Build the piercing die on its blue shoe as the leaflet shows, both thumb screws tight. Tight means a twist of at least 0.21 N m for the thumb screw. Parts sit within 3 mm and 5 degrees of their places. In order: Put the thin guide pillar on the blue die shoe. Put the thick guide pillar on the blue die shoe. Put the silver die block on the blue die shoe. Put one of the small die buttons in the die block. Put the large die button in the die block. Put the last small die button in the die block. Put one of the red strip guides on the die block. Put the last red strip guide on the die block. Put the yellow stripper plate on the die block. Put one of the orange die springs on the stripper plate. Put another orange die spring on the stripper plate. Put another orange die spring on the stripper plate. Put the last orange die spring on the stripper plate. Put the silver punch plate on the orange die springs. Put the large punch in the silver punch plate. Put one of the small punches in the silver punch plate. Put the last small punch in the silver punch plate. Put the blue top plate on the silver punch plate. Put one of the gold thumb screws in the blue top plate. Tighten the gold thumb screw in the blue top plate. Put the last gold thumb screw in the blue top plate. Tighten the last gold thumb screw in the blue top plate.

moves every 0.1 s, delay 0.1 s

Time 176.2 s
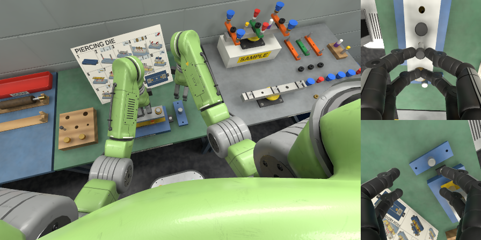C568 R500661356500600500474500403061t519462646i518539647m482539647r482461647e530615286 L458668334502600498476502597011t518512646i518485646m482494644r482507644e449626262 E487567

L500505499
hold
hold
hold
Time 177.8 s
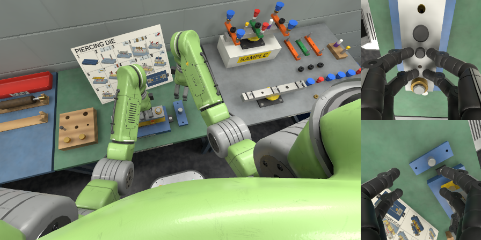C568 R500661356500600500474500403061t519462646i518539647m482539647r482461647e530615287 L458675335501600498476502597022t518518646i518479647m482487645r482514645e449629261 E487567

Lt500508500i500498500m500493501
Li500502500r500504501
hold
Lm500501500r500500501
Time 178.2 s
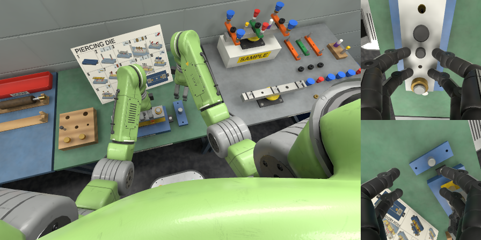C568 R500661356500600500474500403061t519462646i518539647m482539647r482461647e530615287 L458675335501600498476502597030t518524646i518478647m482480646r482520646e449629261 E487567

Lt500496499i500505498m500506498r500495498
Lt500492499i500510497m500511497r500490497
Lt500490498i500511496m500512496r500488496
L499498499t500493498i500509497m500508497
L495491499500498500500t500504502i500493503m500490503r500510503
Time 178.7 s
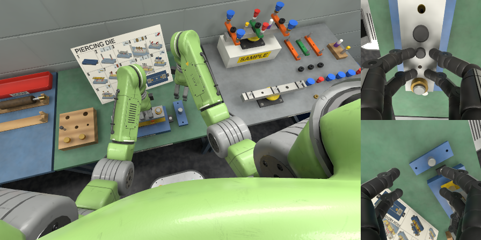C568 R500661356500600500474500403061t519462646i518539647m482539647r482461647e530615286 L458675334502600498476502597014t518516644i518486644m482491643r482510643e449629260 E487567

L490484498500496500500i500490504
L480483497500492500500t500505502i500491503r500511503
L470486497500487500500i500497500
L461490496500483501500
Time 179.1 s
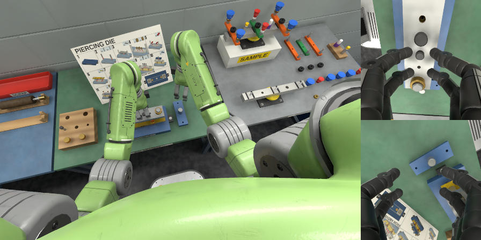C568 R500661356500600500474500403061t519462646i518539647m482539647r482461647e530615286 L451669334502600499467502594026t518521647i518478647m482480646r482520646e447627260 E487567

L454494495500480501500
L450496495500479501500
L449497495500479501500
L449499495500478501500
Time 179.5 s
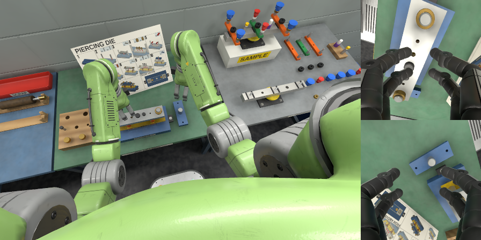C568 R501661356500600500474500403061t519462646i518539647m482539647r482461647e531615287 L432667332502600499441501581026t518521646i518479646m482479646r482521646e442626260 E487567

L449502495500478501500
L449505495500478501500
L450508495500478501500
L450510495500479501500
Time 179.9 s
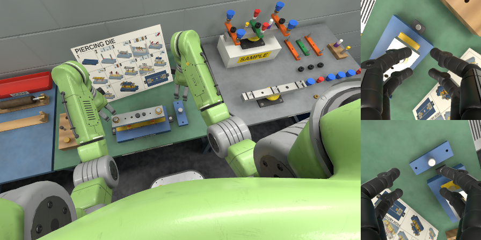C568 R501661356500600500474500403061t519462646i518539647m482539647r482461647e531615286 L410669330502600500418502557026t518521646i518479646m482479646r482521646e435627262 E487567

L450510495500479501500
L451510495500479501500
L451510496500479502500
L451510496500478502500
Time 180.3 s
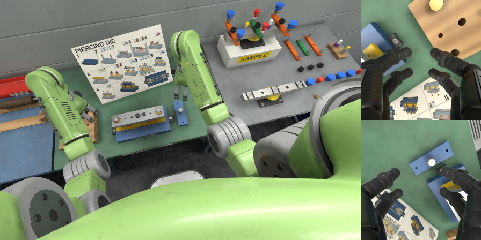C568 R501661356500600500474500403061t519462646i518539647m482539647r482461647e531615286 L388673328502600500404502529026t518521646i518479646m482479646r482521646e427628266 E487567

L451509495500478501500
L452509495500479501500
L453509496500480502500
L460509496501483502500
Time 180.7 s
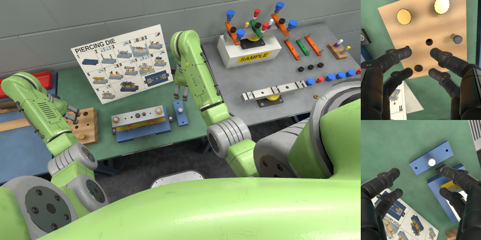C568 R501661356500600500474500403061t519462646i518539647m482539647r482461647e531615286 L367678326501600499400501497026t518521646i518479646m482479646r482521646e415625270 E487567

L468508497501486501500
L477506498500489501500
L486503499500493501500
L494501499
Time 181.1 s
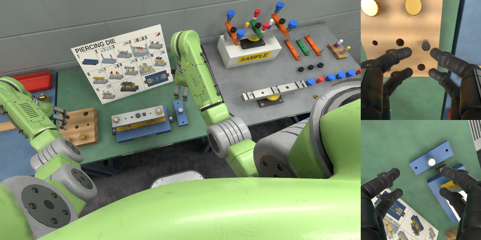C568 R501661355500600500474500403061t519462646i518539647m482539647r482461647e531615286 L354682325501600499403501478026t518521646i518479646m482479646r482521646e409622272 E487567

L500500499501499501500
hold
hold
hold
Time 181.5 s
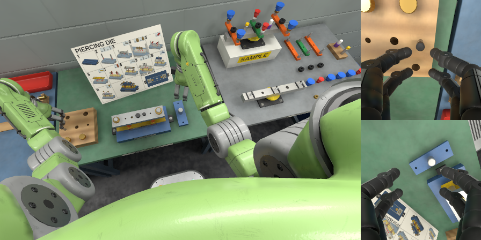C568 R501661355500600500474500403061t519462646i518539647m482539647r482461647e531615286 L352682325500600500403500476026t518521646i518479646m482479646r482521646e409622272 E487567

L501499500
L501503500
L501509500
L502513499
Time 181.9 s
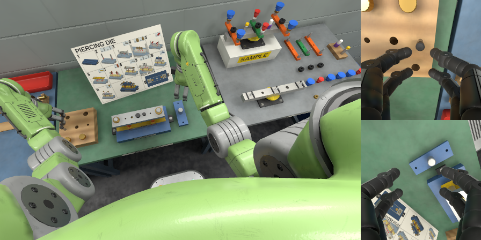C568 R501661356500600500474500403061t519462646i518539647m482539647r482461647e531615286 L352684325500600500403500476026t518521646i518479646m482479646r482521646e409622272 E487567

L502514499
L502512499t500495500i500505500m500504500r500495500
L501506499i500510500
L501502499t500495500i500504500m500505500r500495500
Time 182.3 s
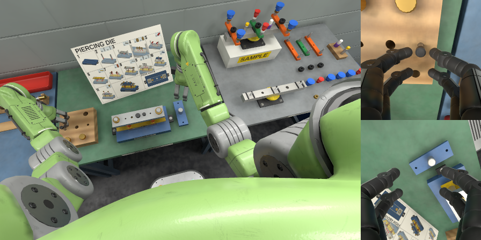C568 R501661355500600500474500403061t519462646i518539647m482539647r482461647e531615286 L353690325500600500403500476018t518517647i518483647m482482646r482518647e409623272 E487567

Lt500495500i500505500m500505500r500495500
Li500504500m500505500r500495500
Lt500499500i500502500m500501500r500499500
Lt500497498i500507497m500504498r500495498
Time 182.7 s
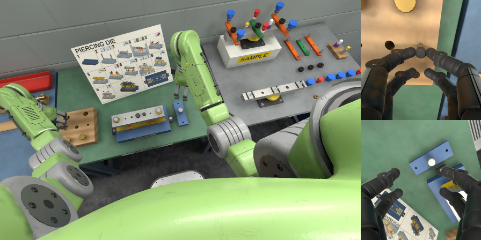C568 R501661355500600500474500403061t519462646i518539647m482539647r482461647e531615286 L353690325500600500403500476013t518514647i518485647m482487646r482513647e409623272 E487567

Lt500493497i500512495m500509496r500491496
Lt500491496i500513494m500511495r500489495
Lr500493497
Lt500490496i500513495r500495498
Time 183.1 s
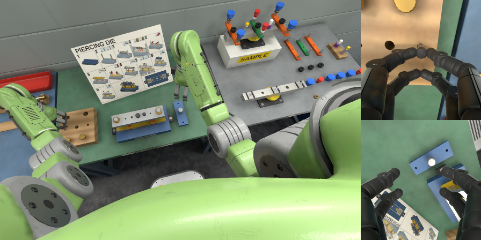C568 R501661355500600500474500403061t519462646i518539647m482539647r482461647e531615286 L353690325500600500403500476011t518514646i518487646m482493643r482506643e409623272 E487567

hold
L501498500
L501496500
L501490499
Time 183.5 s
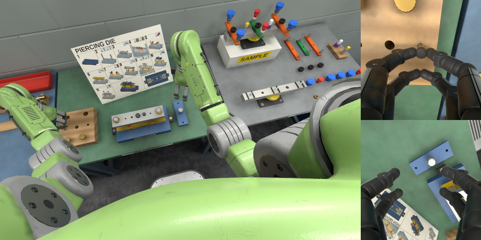C568 R501661355500600500474500403061t519462646i518539647m482539647r482461647e531615286 L353689326500600500403500476011t518514646i518487646m482493643r482506643e409623272 E487567

L501481499
L503472499
L505463499500499500500
L512462500499495500500
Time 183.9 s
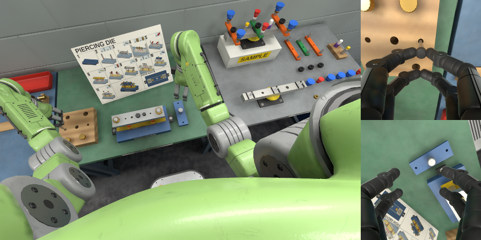C568 R501661355500600500474500403061t519462646i518539647m482539647r482461647e531615286 L353678325500600501403500475011t518514646i518487646m482493643r482506643e409622272 E487567

L521469500499491500500
L532476500500485500500
L543480501500480499500
L550482502499477499500
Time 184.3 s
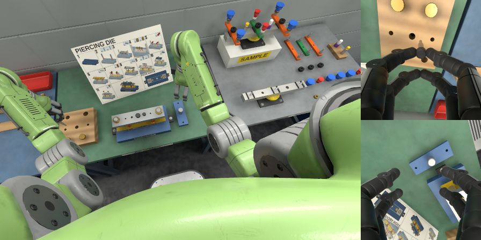C568 R501661355500600500474500403061t519462646i518539647m482539647r482461647e531615286 L366667326499600501410500456011t518514646i518487646m482493643r482506643e416624270 E487567

L553483502499475499500
L555484501499474499500
L555484501500474499500
L555484502500474499500
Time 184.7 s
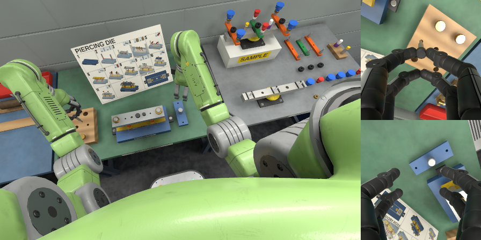C568 R501661356500600500474500403061t519462646i518539647m482539647r482461647e531615286 L388660327499600501432500426011t518514646i518487646m482493643r482506643e427625266 E487567

L554483502499474498500
L555484501499474498500
L556486501500474499500
L555492501500474499500
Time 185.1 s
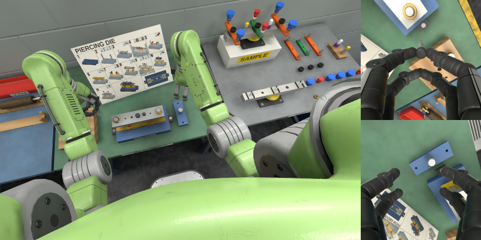C568 R501661356500600500474500403061t519462646i518539647m482539647r482461647e531615287 L411653328499600500465500406011t518514646i518487646m482493643r482506643e437619261 E487567

Re500501501 L553501501499474499500e516493491
L548509501499477499500e513499493
L539514501500481499500e510505495
L529515500500486499500e507506495
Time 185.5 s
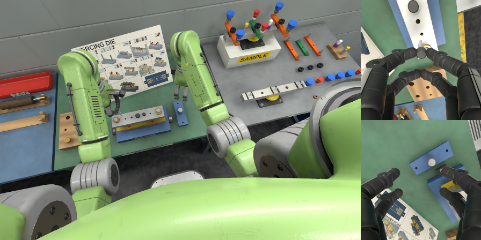C568 R500661356500600500474500403061t519462646i518539647m482539647r482461647e530615287 L430656329499600500498500400011t518514646i518487646m482493643r482506643e443619258 E487567

L519512499500491499500e504505496
L510507499501496499500e502503497
Le501501499
hold
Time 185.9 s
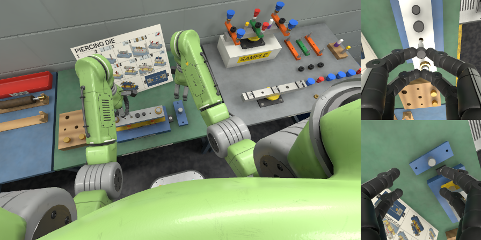C568 R501661356500600500474500403061t519462646i518539647m482539647r482461647e530615287 L436660330500600500506500400011t518514646i518487646m482493643r482506643e444620256 E487567

hold
hold
L500502499499500500500
L500505499498500500500
L500506499
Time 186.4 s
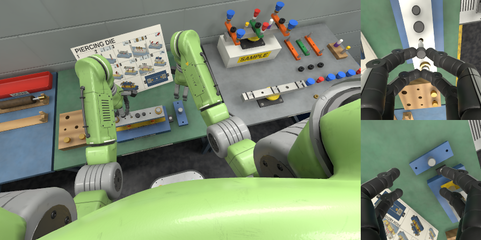C568 R501661356500600500474500403061t519462646i518539647m482539647r482461647e530615287 L436660330500600499506499400011t518514646i518487646m482493643r482506643e444620257 E487567

L500506499e500500501
L500507499e500501500
L500508499e500503499
L500508499
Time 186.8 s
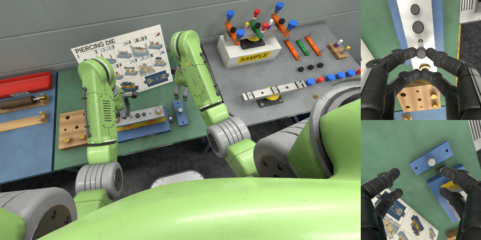C568 R500661356500600500474500403061t519462646i518539647m482539647r482461647e530615287 L436664329500600498506498400011t518514646i518487646m482493643r482506643e444621256 E487567

L500507499
L500507499
L501507499
L501506499
